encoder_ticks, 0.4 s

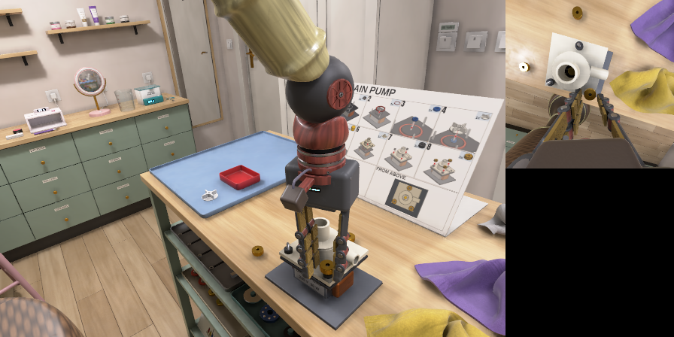R joints 14 10 34 100 0 35 -32, 524 -118 100, 1 0 -100, 31 -95 1, 32. Torso joints 255. Camera 209 -385 466, 54 73 -42, 77 -63 -11
2202,2162,2432,3188,2048,2450,1687,32,255

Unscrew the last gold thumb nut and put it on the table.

2206,2167,2430,3180,2046,2454,1340,18,255
